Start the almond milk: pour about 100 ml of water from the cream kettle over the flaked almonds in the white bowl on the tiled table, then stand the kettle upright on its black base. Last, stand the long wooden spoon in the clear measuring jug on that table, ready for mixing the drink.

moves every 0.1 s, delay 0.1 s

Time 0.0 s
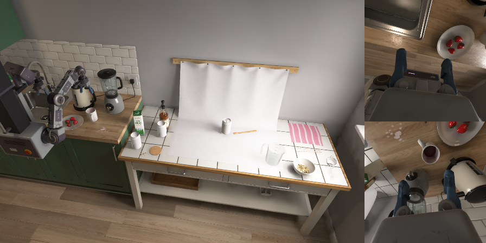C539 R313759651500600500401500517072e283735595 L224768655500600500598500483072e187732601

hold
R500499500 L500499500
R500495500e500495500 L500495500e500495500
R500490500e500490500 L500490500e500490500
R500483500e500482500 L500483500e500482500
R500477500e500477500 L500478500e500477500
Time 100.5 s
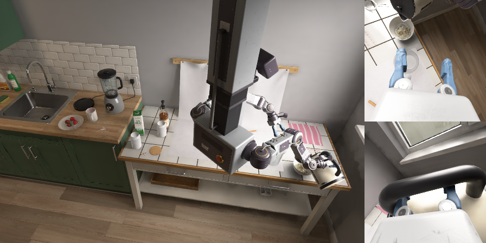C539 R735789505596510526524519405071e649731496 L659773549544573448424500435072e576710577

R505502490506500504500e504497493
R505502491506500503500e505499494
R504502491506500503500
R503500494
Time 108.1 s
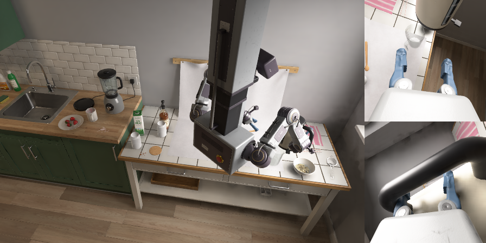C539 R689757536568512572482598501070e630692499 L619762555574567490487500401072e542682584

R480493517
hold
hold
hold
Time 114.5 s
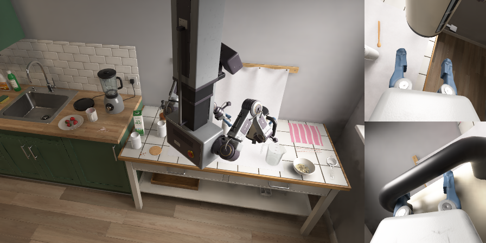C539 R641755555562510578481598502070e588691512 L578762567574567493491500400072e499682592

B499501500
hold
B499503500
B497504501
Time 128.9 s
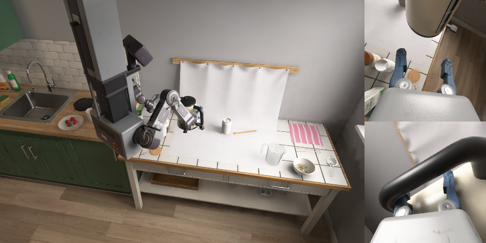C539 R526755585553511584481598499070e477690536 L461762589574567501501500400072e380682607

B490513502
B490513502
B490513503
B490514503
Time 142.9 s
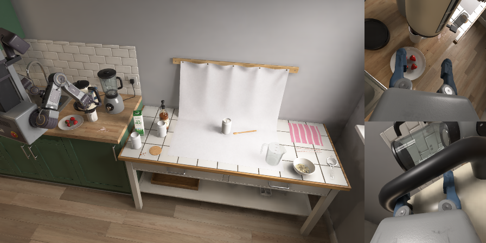C539 R333755647520511597483598492070e305690584 L271762628569567527536500407072e189682616

B502505505
B502506507
B503507509
B503508511
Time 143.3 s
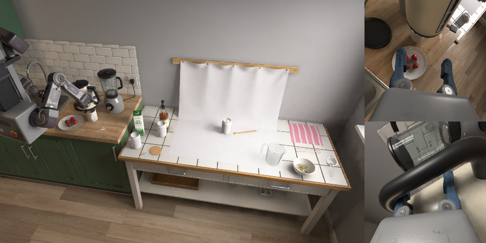C539 R330755650519511598483598492070e303690587 L268762630569567528538500407072e186682617

B503509512
B504510513
B504510513
B504510513
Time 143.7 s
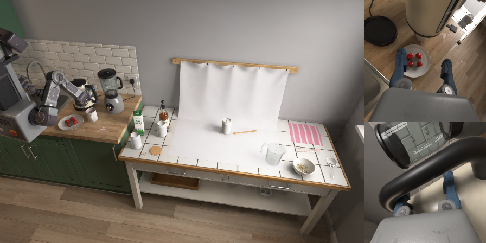C539 R324755655516511598483598492070e299690591 L263762633568567530541500409072e182682618

B503510512
B503509512
B503508511
B503507509
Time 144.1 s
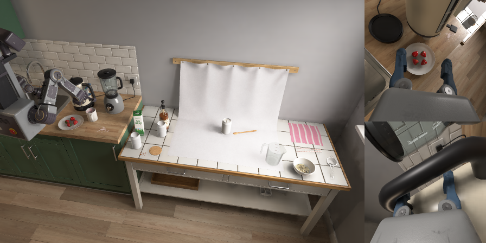C539 R315755661512511599483598491070e293690597 L255762637567567533544500410072e175682618

B503506507
B502504506
B501503504
hold
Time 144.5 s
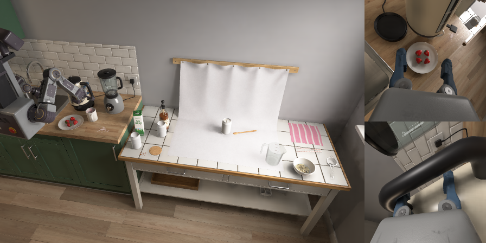C539 R312755664510511599483598491070e291690599 L252762639566567534546500411072e172682619

B500501501
B501502503
B502504506
B503506508
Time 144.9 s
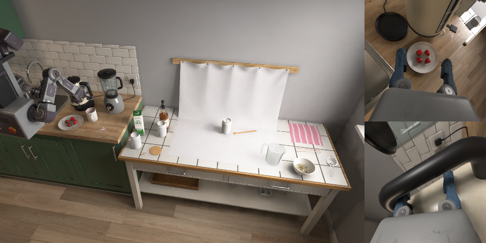C539 R310755665509511599484598490070e289690600 L250762640566567535547500412072e171682619

B503508510
B503509511
B503509512
B504510513
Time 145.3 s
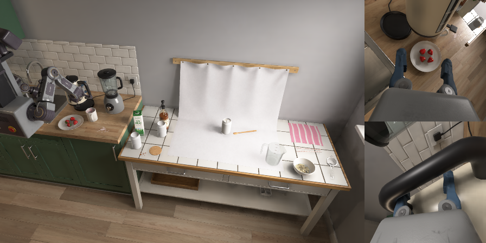C539 R304755670506511599484598490070e285690604 L245762643565567537549500413072e165682619

B504510513
B504509512
B503508511
B503507509
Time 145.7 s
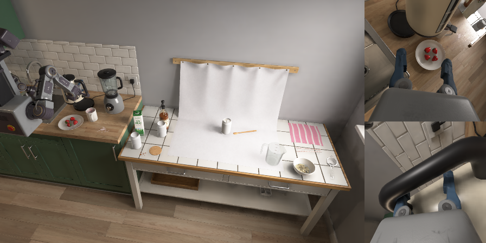C539 R296755675503511599484598489070e280690608 L238762646563567539552500415072e160682619

B502506508
B501504506
B501503503
hold
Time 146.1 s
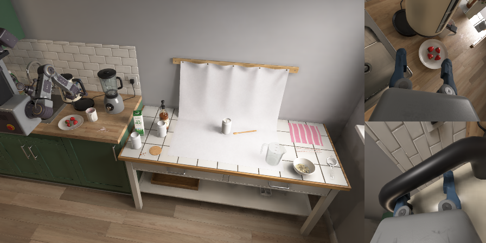C539 R292755677501511599484598489070e277690610 L234762647563567540554500416072e157682619

hold
hold
R500500500500500500500
hold
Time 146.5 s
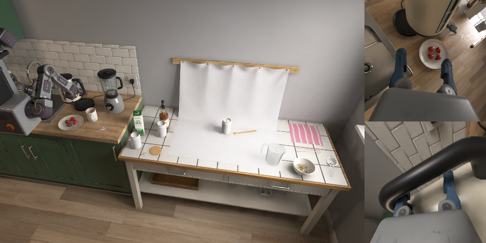C539 R291755678501511599484598489070e277690610 L234762647563567540554500416072e157682619

hold
hold
hold
R501502511
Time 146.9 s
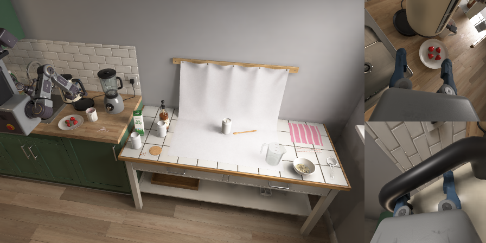C539 R291756678501511599487599489070e276691611 L234762647563567540554500416072e157682619

R503507523499500504500
R504512538
R506516547498500505500
R506520551498500506500
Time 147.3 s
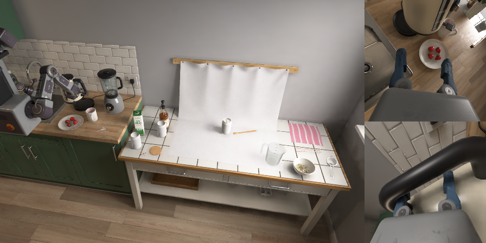C539 R292759685501511599487599490069e283694613 L234762647563567540554500416072e157682619

R506522551497500506500
R506526546497500506500
R505528539
R504531529
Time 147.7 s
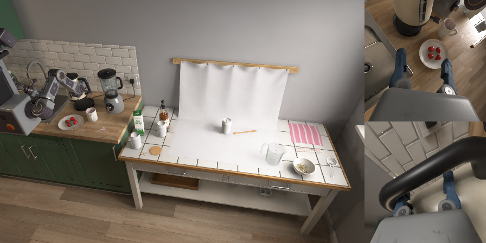C539 R294767701502512599484598489069e288706619 L234762647562567540554500416072e157682619

R502534521498500504500e509538511
R502537514
R501538510
R501535506
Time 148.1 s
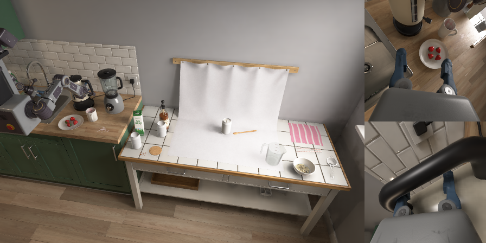C539 R295779709502512599483598488069e290719622 L234762647562567540554500416072e157682619

R500530504
R500519503
R500509502
hold
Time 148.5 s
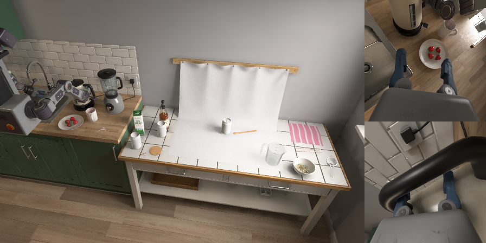C539 R295788710502513599483598488069e290727623 L234762647562567540554500416072e157682619

R500499501
hold
hold
R500501501500500504500
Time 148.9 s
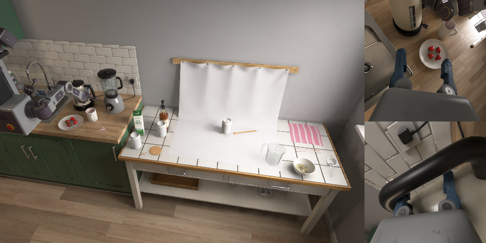C539 R295789710502513599483598487069e290728623 L234762647563567540554500416072e157682619

R500504501500500505500
R500507501
R500507501500500505500
R499507500
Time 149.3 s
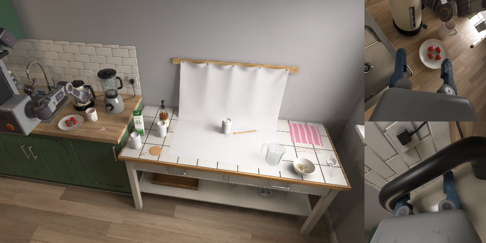C539 R295791710502513599482598488069e290730623 L234762647563567540554500416072e157682619

R499505501
R500505500
R500504501
R501503501500499501500
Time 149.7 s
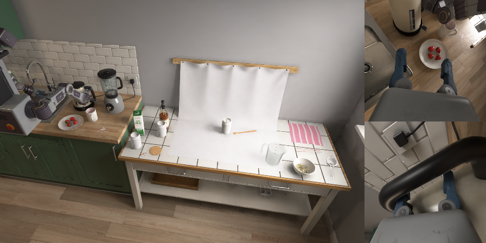C539 R295793710501513599481597488069e290732623 L234762647563567540554500416072e157682619

R501503500500499500500
R501504500499499498500
R501505499
R501505499499500498500
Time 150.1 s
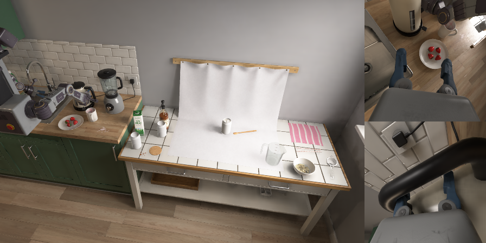C539 R295794710501512599482598488071e290734623 L234762647563567540554500416072e157682619

R501503499
hold
hold
R501501499500499496469
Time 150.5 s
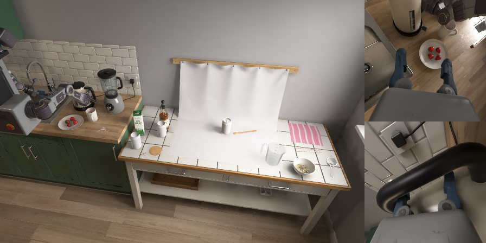C539 R295795710501513599483598487072e290734623 L234762647563567540554500416072e157682619

R502502498499499493500
R502502497499499492500
R502502497499500493500
R501501497499500493500
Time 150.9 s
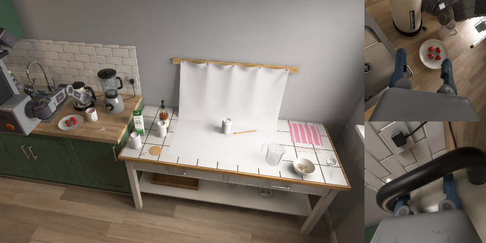C539 R296796709501514599490599487060e289734623 L234762647563567540554500416072e157682619

R501501497499500494500
R501500493498502494500
R501499487496505494500
R500498481494507494500
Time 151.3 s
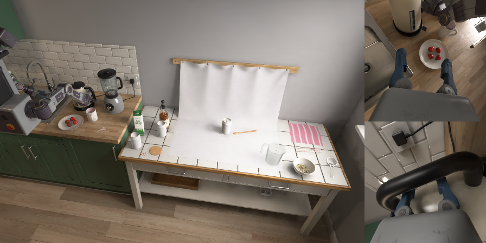C539 R296796708502515599496599486041e288733623 L234762647563567540554500416072e157682619

R498496476492508494500
R497493469489507496500e506461495
R496489463486506498468e510455492
R498485458484505501500
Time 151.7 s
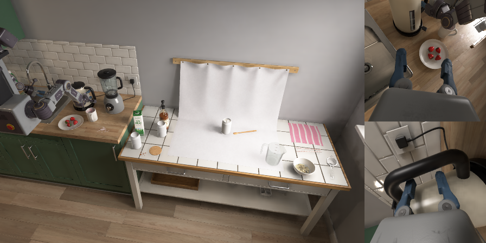C539 R296795700512524596501597476041e289720622 L234762647563567540554500416072e157682619

R501482456482505503500
R507479453481505505500
R514475451480505507500
R521473449479505509500
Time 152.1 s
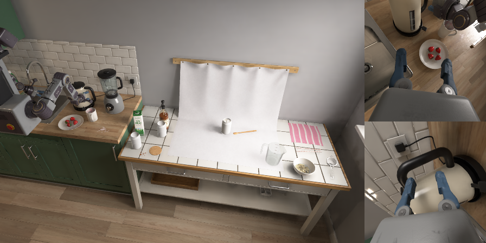C539 R296790688515539591497592461040e292708618 L234762647563567540554500416072e157682619

R524471448478505511500
R526472447478505512500e523448449
R527473446477505512500e523454444
R530476443477505511500e523461442
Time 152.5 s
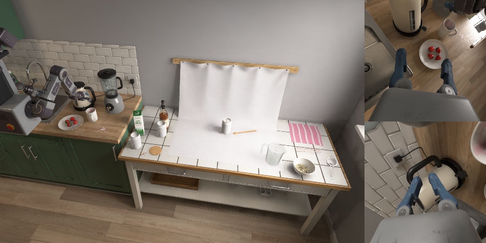C539 R303781671515560579486580442009e298690606 L234762647563567540554500416072e157682619

R532480441478505511500
R536485440479505511500
R538491440480505511500
R541497440481505510500
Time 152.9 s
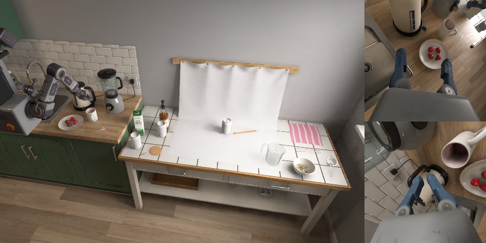C539 R313774653511578562474562426007e305679588 L234762647563567540554500416072e157682619

R542502441482504509500e508493469
R544507442484504509500e500495486
R545510443485504508500e495498501
R547511444486504507500e496502512
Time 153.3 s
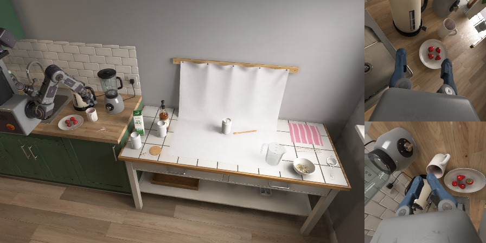C539 R328774633504590543464542417007e308675576 L234762647563567540554500416072e157682619

R547512444486503507500e500507519
R547512444486503507500e507513522
R547511444486503507500e515516515
R547511444486503506500
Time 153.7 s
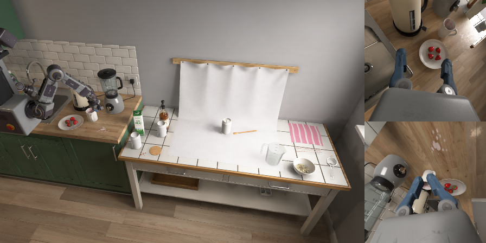C539 R341777617499595531458528413007e309677581 L234762647563567540554500416072e157682619

R546512444486503506500
R545512446487503506500
R542511449488503506500
R535509457490503505500
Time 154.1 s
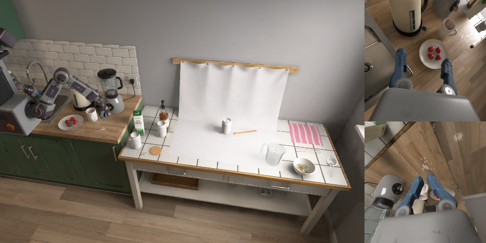C539 R356781600493598517454512412007e317683581 L234762647563567540554500416072e157682619

R526507467492502503500
R516505480
R508503490497501500500
R503501497
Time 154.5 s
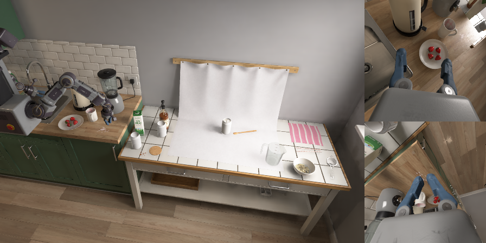C539 R365783588488599508452501412007e324689579 L234762647563567540554500416072e157682619

hold
hold
hold
B499498501
B498495502
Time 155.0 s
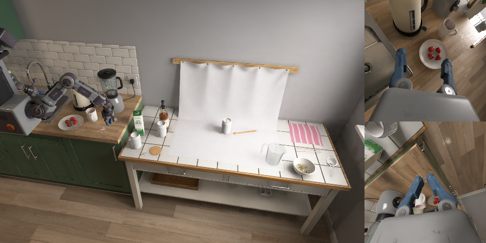C539 R366784587488599507451500413007e324689579 L234762647563567540554500416072e157682619

B497492503
B496488505
B494484506
B493480508
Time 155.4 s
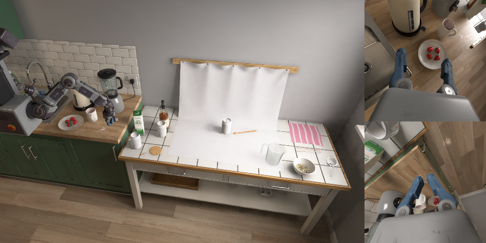C539 R368784587488599507452500412007e327689578 L236762646562567541555500416072e159682617

B491477509
B490473510
B489470511
B488466513
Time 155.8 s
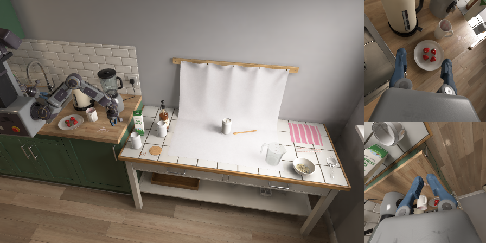C539 R377784585488599506455500411007e338689575 L244762640561567542557500418072e169682608

B487463515
B486460516
B484457516
B483454517
